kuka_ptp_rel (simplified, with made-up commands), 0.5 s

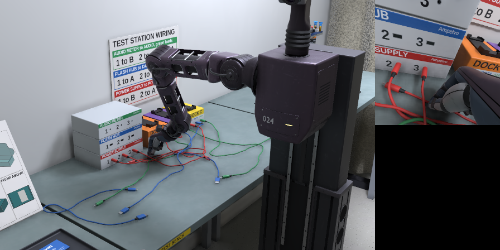R joints 2 91 -114 98 -25 -57 -117, 3 -591 863, 39 -16 -91, -38 -93 0, 0, tips 13 35 105, 14 42 105, 5 37 62, -8 34 54, -18 33 49. Torso joints 772. Base. Camera 1205 548 1642, -73 -58 -37, -62 78 1

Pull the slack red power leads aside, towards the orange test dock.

PTP_REL {A1 -1.07, A2 -0.72, A3 -0.93, A4 -0.80, A5 -1.19, A6 -0.76, A7 2.27}
SET_thumb({thumb_x 0.8, thumb_y 4.4, thumb_z -1.5})
SET_index({index_x 1.1, index_y -5.0, index_z -2.2})
SET_middle({middle_x 0.0, middle_y 0.1, middle_z -3.4})
SET_ring({ring_x 0.0, ring_y 0.0, ring_z -1.3})
SET_little({little_x 0.6, little_y 0.1, little_z -2.8})
